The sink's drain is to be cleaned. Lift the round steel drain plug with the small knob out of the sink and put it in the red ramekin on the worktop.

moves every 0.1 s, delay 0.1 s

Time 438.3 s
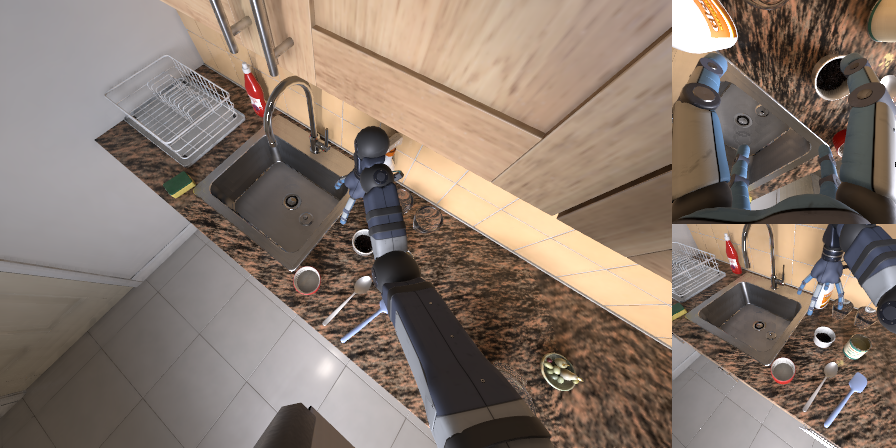C569 R521658329500600500439500420150t500414647i586500647m500586647r414500647e532614265

hold
B502501498
B507505493
B514510487
B521515480
B527519474
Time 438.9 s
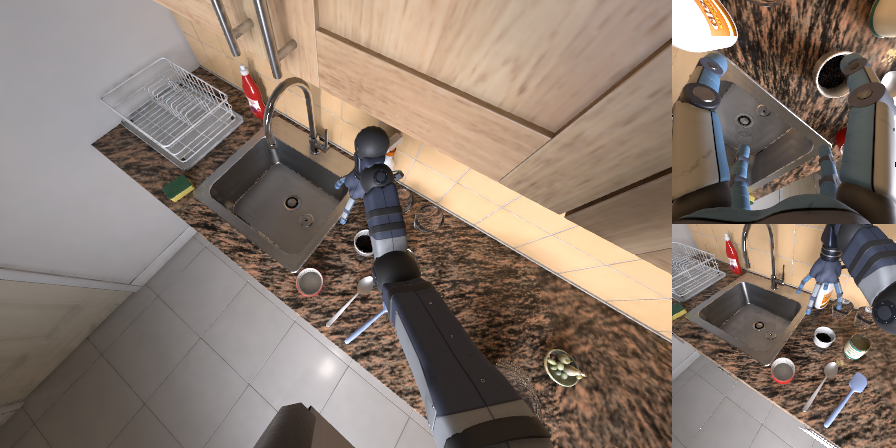C569 R521658329500600500440500420150t500414647i586500647m500586647r414500647e533614265

B533523468
B539526462
B545529457
B549532454
B552535450
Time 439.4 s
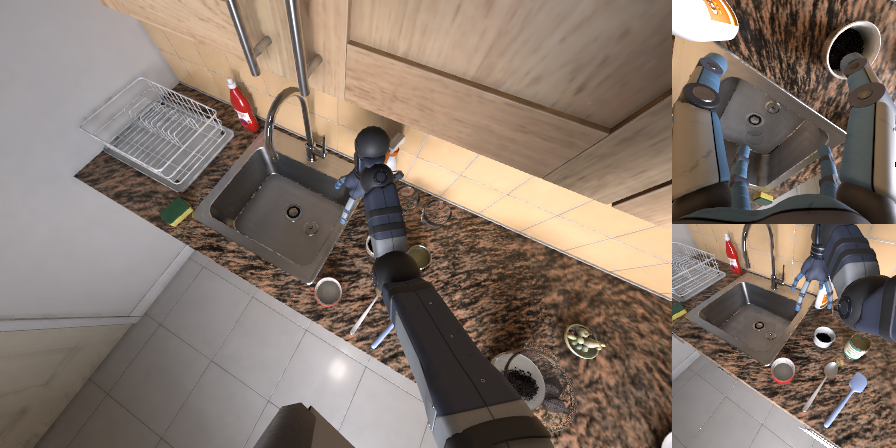C569 R521658329500600500439500420150t500414647i586500647m500586647r414500647e534614265

B555536447
B557537446
B558538445
B558538445
B558537445
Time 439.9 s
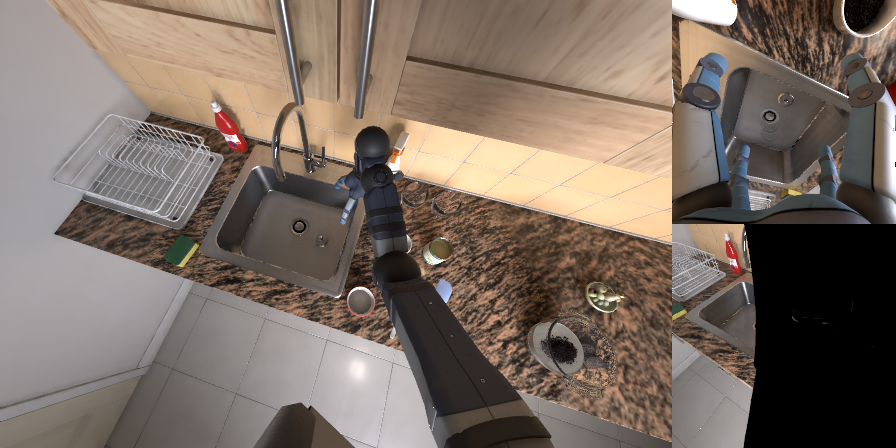C569 R521658329500600500439500420150t500414647i586500647m500586647r414500647e532614265

B556536446
B554535449
B550533452
B546531456
B541528460
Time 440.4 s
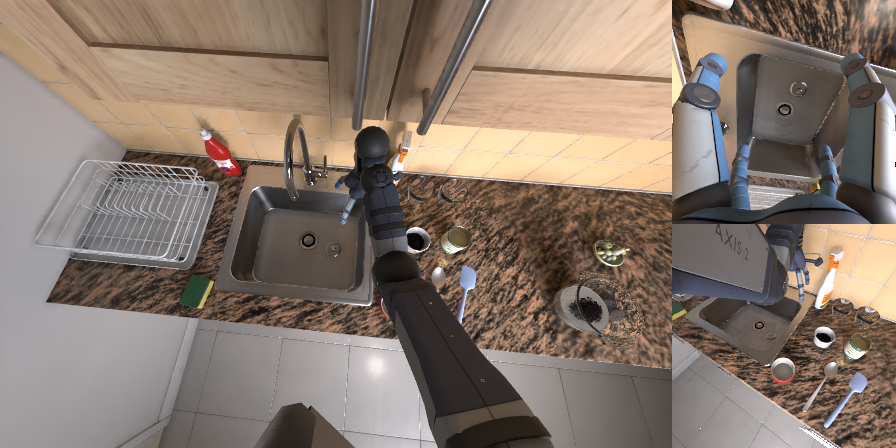C569 R521658329500600500439500420150t500414647i586500647m500586647r414500647e534614265

B536524465
B530520471
B524516477
B517512483
B510507490
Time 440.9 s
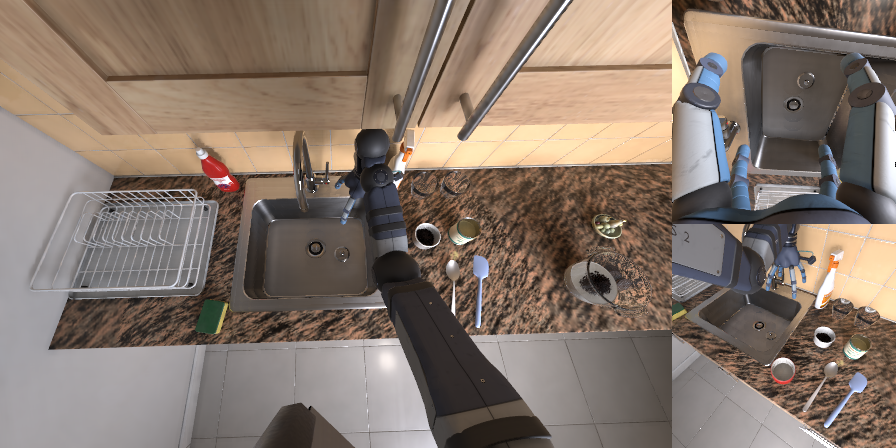C569 R521658329500600500439500420150t500414647i586500647m500586647r414500647e533614265

B504503496
hold
hold
hold
hold
R498510496500501500500t500502500i498500500m500498500r502500500
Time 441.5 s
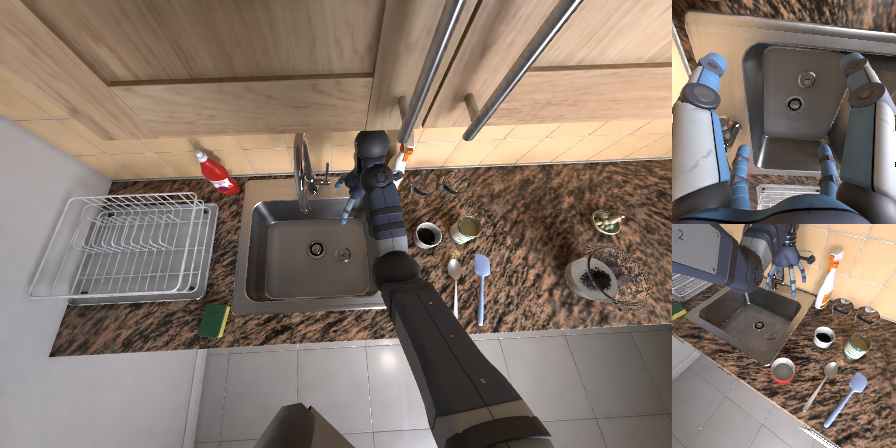C569 R521658329500600500439500420150t500414647i586500647m500586647r414500647e532614265

R496522492500502500500t500505500i495500500m500495500r505500500
R494531487501507500500t500509500i492500500m500492500r508500500
R493534486502512501500t500510500i490500500m500490500r510500500
R493532486503515501500t500510500i489500500m500489500r511500500
R493527489503516501500t500507500i489500500m500489500r511500500
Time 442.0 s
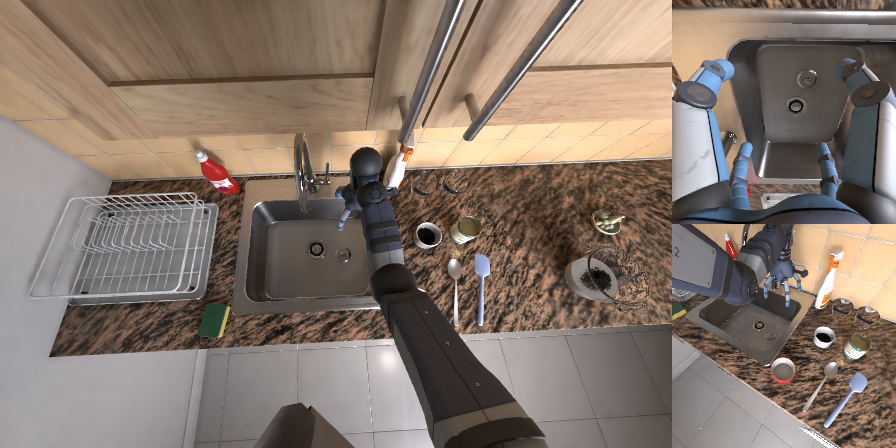C569 R519670324500600501432501427138t500423647i577500647m500577647r423500647e532620259

R494524490503516501500t500506500i489500500m500489500r511500500
R494522490503516502500t500505500i489500500m500489500r511500500
R494522490502516502500t500506500i489500500m500489500r511500500
R493522491502517502500t500507500i489500500m500489500r511500500
R493522491503517502500t500508500i489500500m500489500r511500500
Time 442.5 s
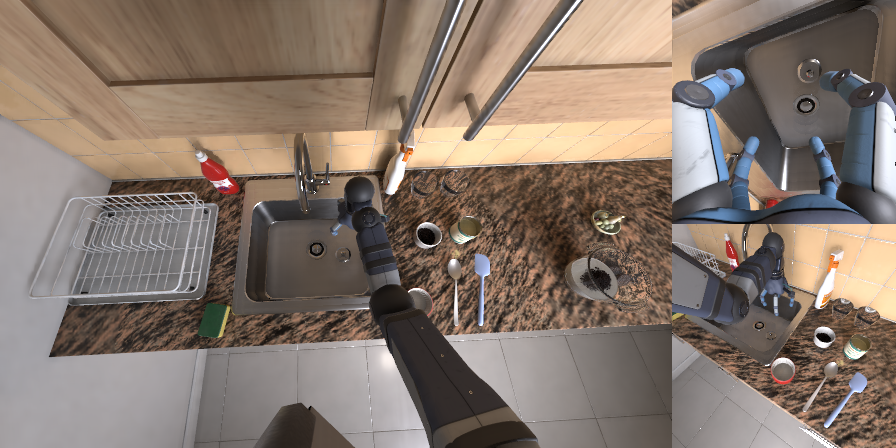C569 R515684318498600506413502451111t500434647i561500647m500561647r439500647e532627249

R494522489503516502500t500508500i489500500m500489500r511500500
R494521490502516503500t500509500i488500500m500488500r512500500
R494522490502516503500t500509500i488500500m500488500r512500500
R494523490502516503500t500508500i488500500m500488500r512500500
R496524489503516503500t500509500i488500500m500488500r512500500
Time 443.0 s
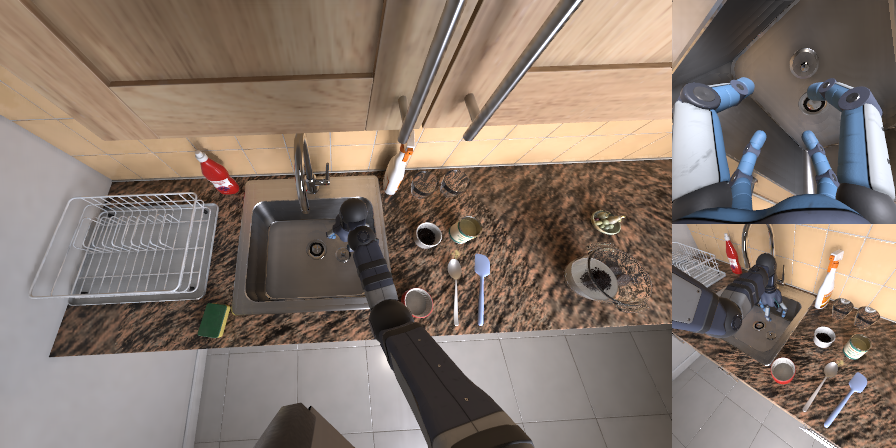C569 R512696313497599511402499481081t500447647i544500647m500544647r456500647e532631241

R496528487503515504500t500510499i488500499m500488499r512500499
R497535484503514504500t500511500
R500537485503510503500t500511500i494500500m500494500r506500500
R502537486502506502500t500511500i495500500m500495500r505500500
R503528490t500511500
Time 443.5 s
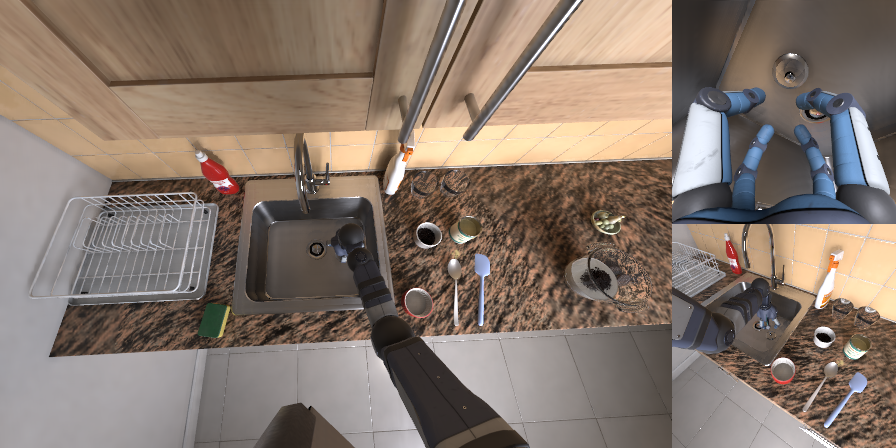C569 R510711307495598517400494506054t500460647i530500646m500530646r470500646e533635233

R503518494t500504499i493500498m500493498r507500498
R502510497t500512495i481500492m500481492r519500492
R502506498t500502500i501500500m500501500r499500500
Rt500504499i497500499m500497499r503500499
Rt500497503i510500504m500510504r490500504
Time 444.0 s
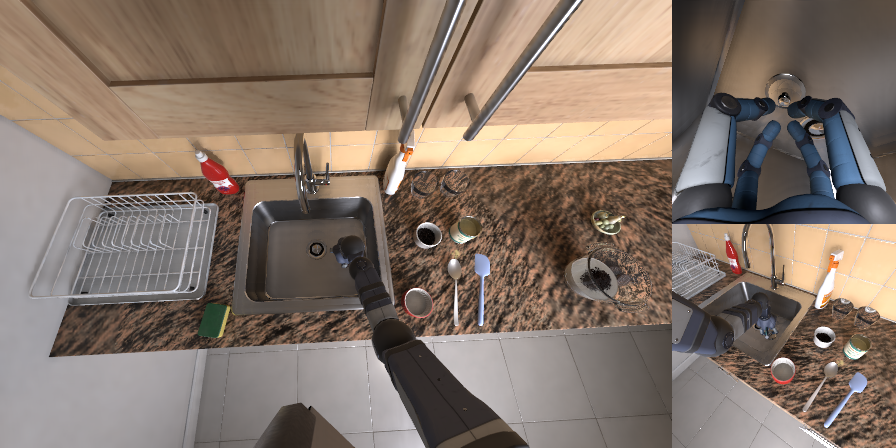C569 R511722303494598518401492509023t500477644i516500643m500516643r484500643e533635232

Rt500499501
hold
R500501500
R500508500
R499515502
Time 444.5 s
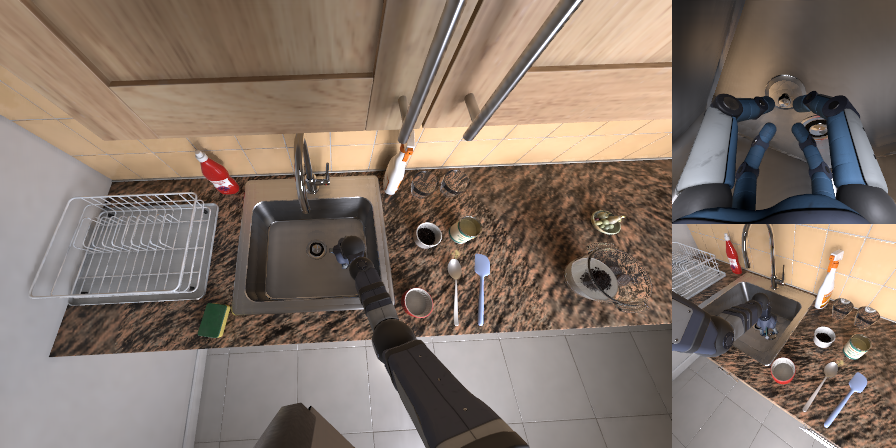C569 R511723303494598518401492509035t500474646i525500646m500525646r475500646e533635232

R499519504
R499520504t500501500i499500500m500499500r501500500
R499515503t500504500i496500500m500496500r504500500
R499509502t500503499i495500498m500495498r505500498
R500504501t500500501i499500500m500499500r501500500
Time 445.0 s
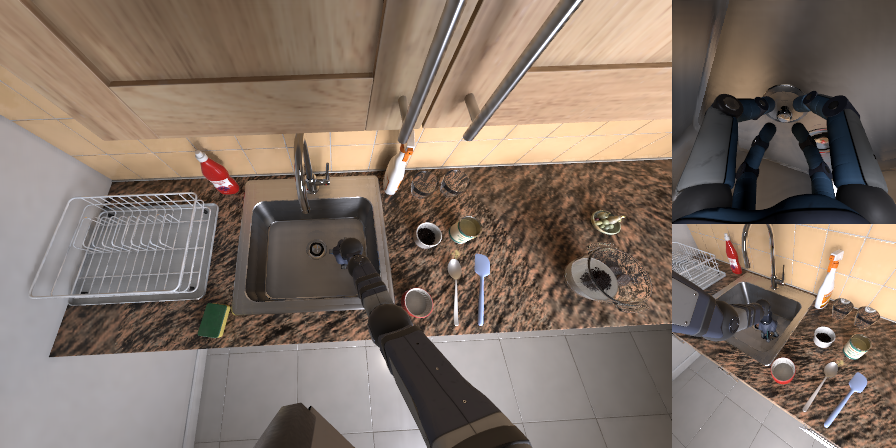C569 R511732304494598518401492509033t500475646i525500647m500525647r475500647e531631241

R501501500500501500500t500499500
R500500500t500503499i496500499m500496499r504500499
Rt500501500i500500501m500500501r500500501
Rt500504501i497500501m500497501r503500501
Rt500503501i497500501m500497501r503500501
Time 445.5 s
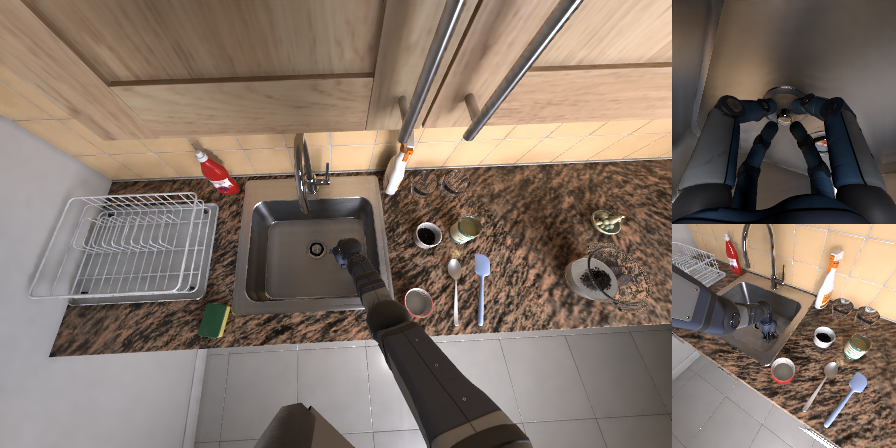C569 R511733304494598518401492510027t500478646i521500646m500521646r479500646e530630242

Rt500505500i495500500m500495500r505500500
Rt500506500i494500500m500494500r506500500
Rt500505500i494500500m500494500r506500500
Rt500505500i499500500m500499500r501500500
Rt500503498i495500497m500494497r505500497
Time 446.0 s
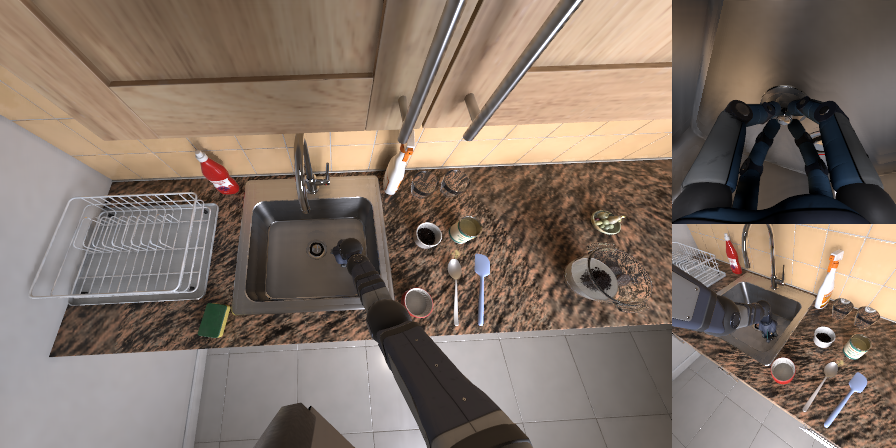C569 R511733304494598518401492510018t500484647i517500648m500517648r483500648e530630242

Rt500506496i489500494m500489494r511500494
Rt500509494i484500491m500483491r516500491
Ri485500492
Rr515501493
Ri486500493
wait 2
R500496499
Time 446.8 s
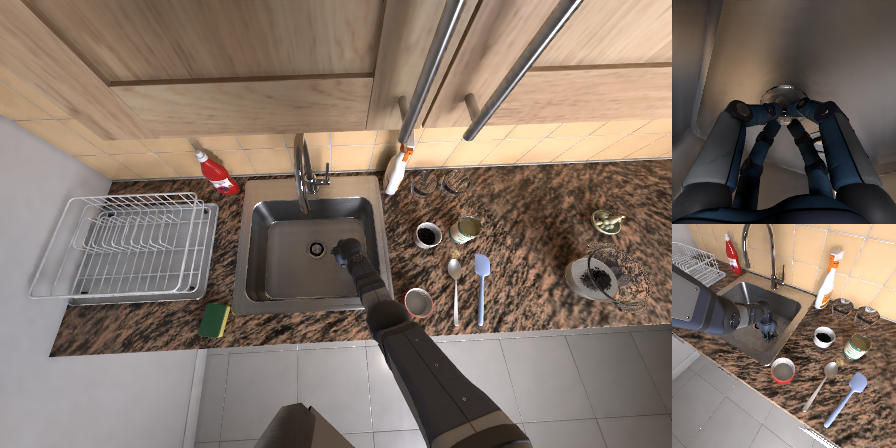C569 R511733304494598518401492510015t500485646i516500646m500516647r484499647e530630242

R501490498
R502484495
R503478494
R504472491
R507467488499500499500
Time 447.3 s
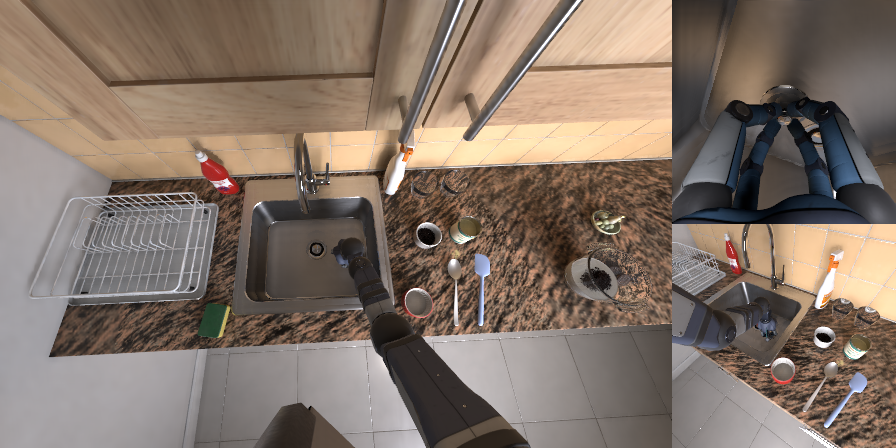C569 R512726303494598518401492510015t500485646i516500646m501516647r484499647e533635234

R510465484498499499500
R512463482498498499500i486499493m499485493r514502493
R515461478498497499500
R517459476498496498500
R520460475498496498500
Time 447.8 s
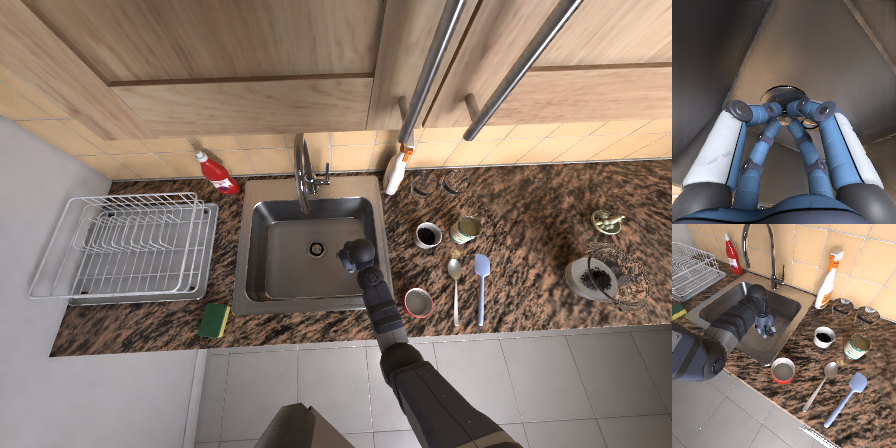C569 R516709295495599516401494508015t500485646i516500646m501516647r484499647e538639219

R522462475497496498500
R525463474497497498500
R528464474497499498500
R531469473498502498500
R535474474499504498500
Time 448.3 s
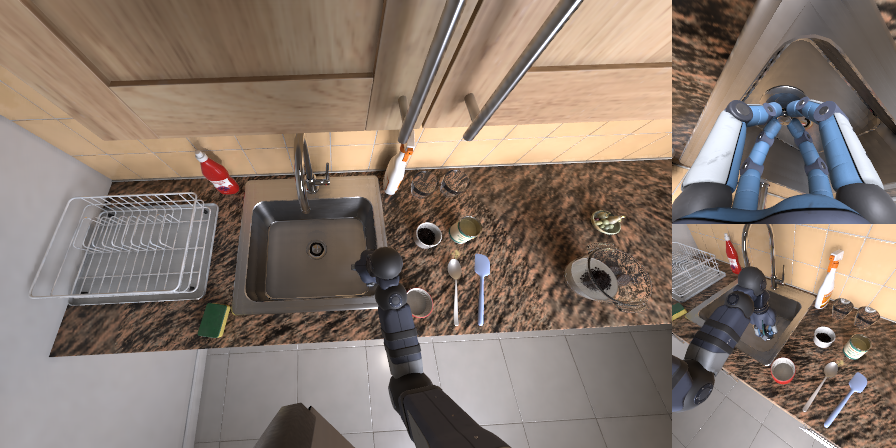C569 R530685279498599512400497502015t500485646i516500646m501516647r484500647e542641208

R540481473501507498500m498485492
R542487473502510498500
R542492472501513498500
R541494473501516499500
R537497476500516499500
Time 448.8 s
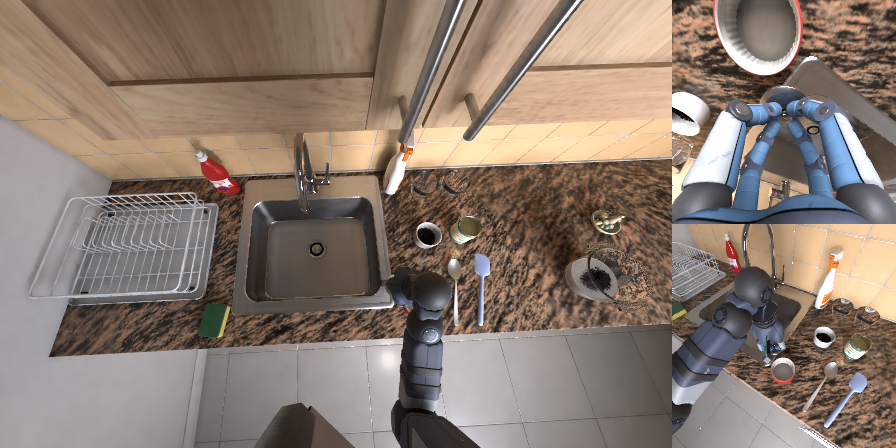C569 R551675265502599514402499518015t500485646i516500646m501516647r484500647e541640195

R531499480499515498500
R522500486499512498500
R514500490500508499500
R508500496500505499500
R504500498
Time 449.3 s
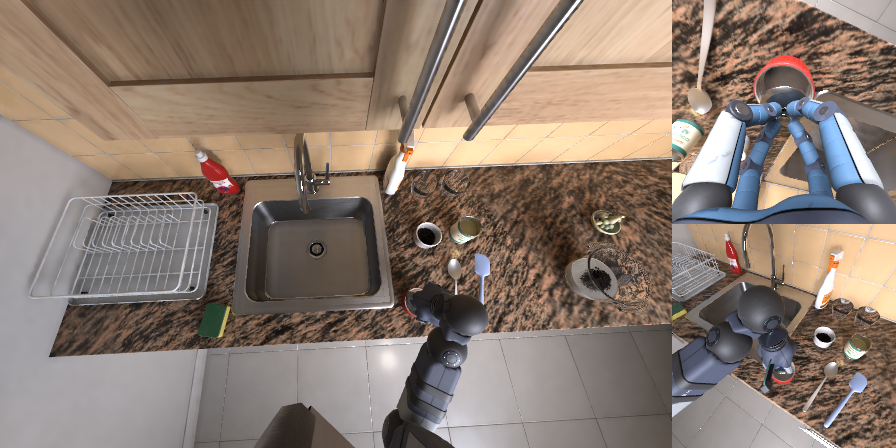C569 R566674255506599514409500540015t500485646i516500646m501516647r484500647e536639190

hold
hold
hold
R501507501499501501500
R502515502498501501500
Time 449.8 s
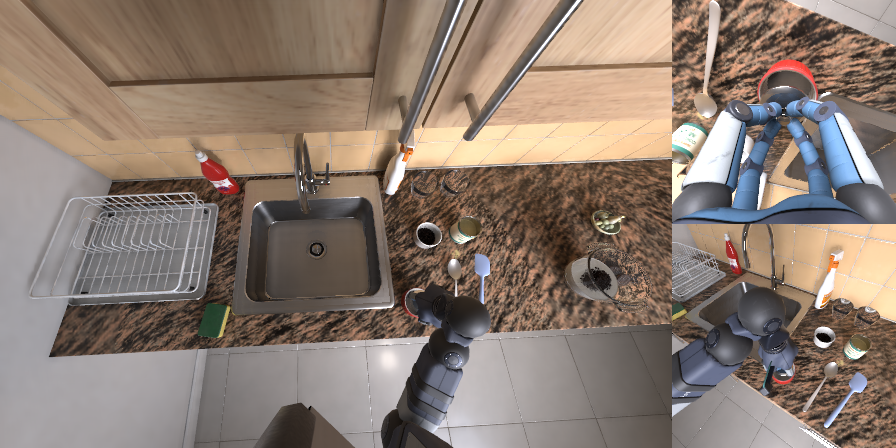C569 R567674254507599513409500542015t500485646i516500646m501516647r484500647e536639190

R502520502496500502500
R501521501495500502500
R501517501496500502500i486500493m497485492r514503492
R500513500
R500509500499500500500
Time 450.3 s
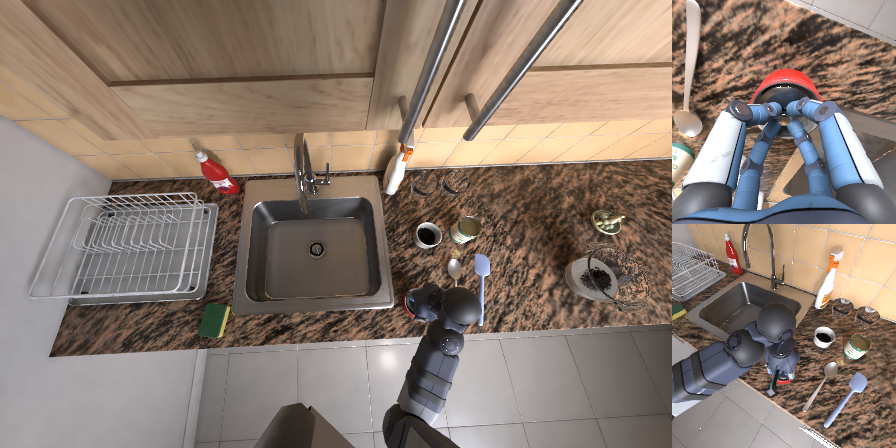C569 R567684255503600506410500543015t500485646i516500646m500516647r484500646e537640193

R500505500
hold
R500500500
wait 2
Rt500504498i493500497m498492496r507501497
Rt500499500i499500500m500499500r501500500
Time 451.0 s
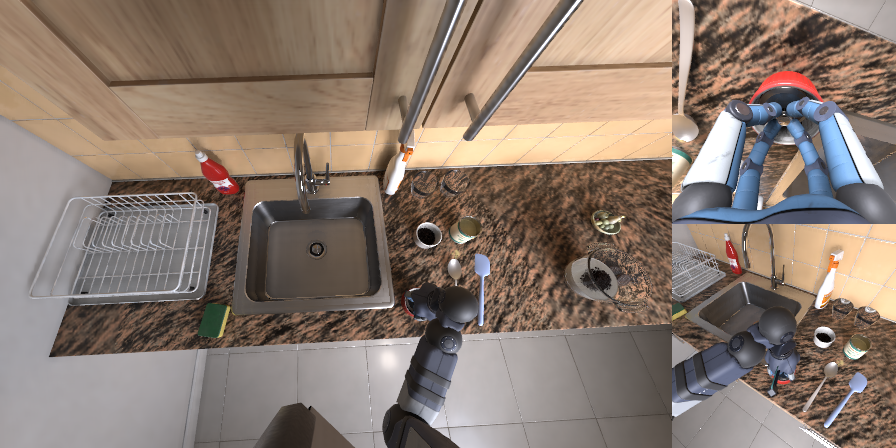C569 R567686255503600506410500543015t500485646i516500646m500516647r484500646e537640193

Ri501500500m500501500r499500500
hold
Rt500500499i501500499m500501499r499500499
Rt500499500
Rt500496500i504500500m500504500r497501500
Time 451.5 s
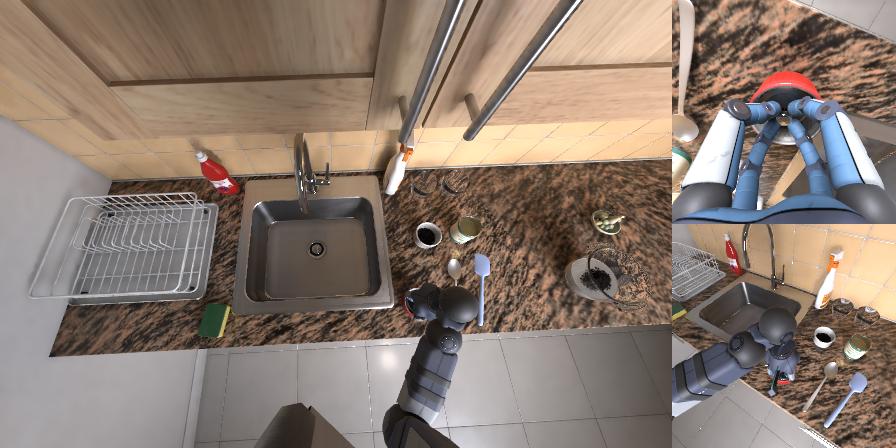C569 R567686255503600506410500543019t500483646i518500646m500518647r482499646e537640193

Rt500496500i503500500r496501500
Rt500498500m500505500r497500500
hold
R500498500i503500501m500505501r497500501
R500493500
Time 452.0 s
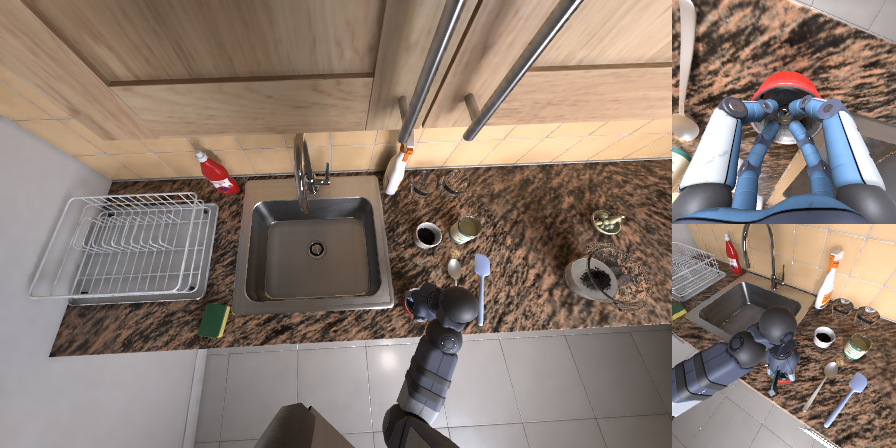C569 R567686255503600506410500543025t500480646i519500646m500521646r480500646e537640193

R500486501t500496500i506500501m500505501r495500501
R500479501501500499500t500492500i508500500m500506500r493500500
R501473503505500498500t500489500i510500500m500508500r490500500
R502469506509500496500t500488500i511500500m500510500r489500500
R504468510511501495500t500489500i512500500m500511500r488500500
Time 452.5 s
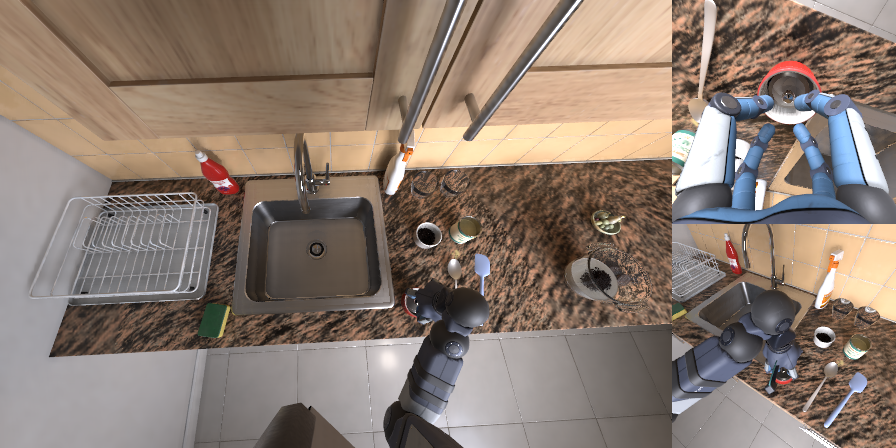C569 R568675256506599511410500543043t500471646i529500647m500529647r471500646e538640194

R506470513510501496500t500489500i512500500m500511500r489500500
R507475514509500496500i508500500
R507482514507500497500
R505490510505500498500
R502496505
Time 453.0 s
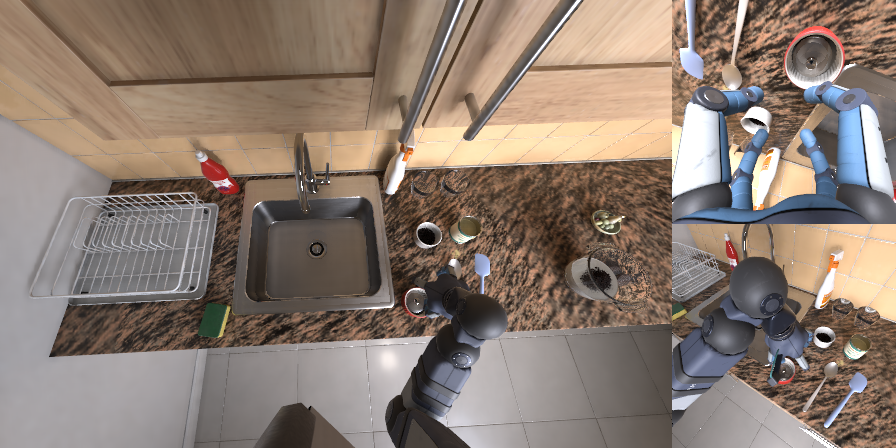C569 R571662263513595527410500544067t500458646i541500647m500542647r459500647e539640196

hold
R500500500
hold
hold
hold
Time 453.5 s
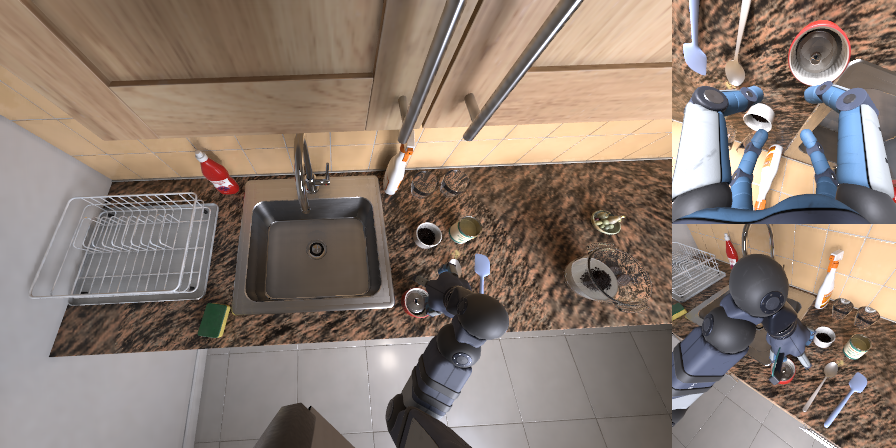C569 R571661264513595528410500543068t500458646i542500647m500542647r458500647e539640197

hold
hold
hold
hold
hold
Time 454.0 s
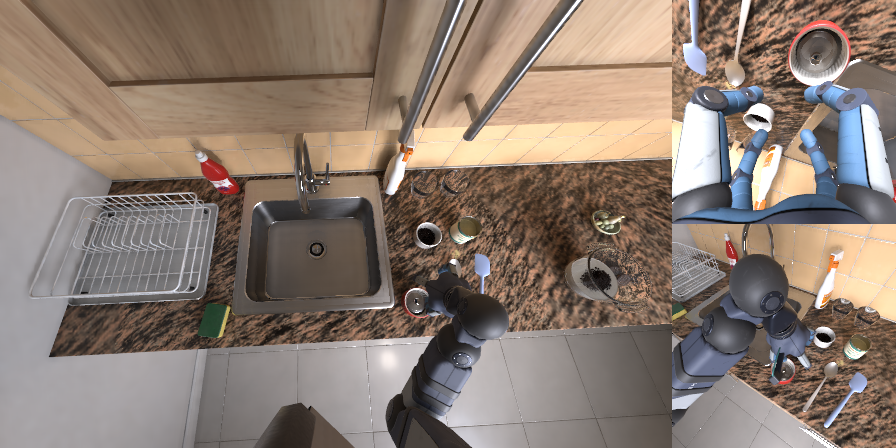C569 R571661264513595528410500543068t500458646i542500647m500542647r458500647e539640197

done
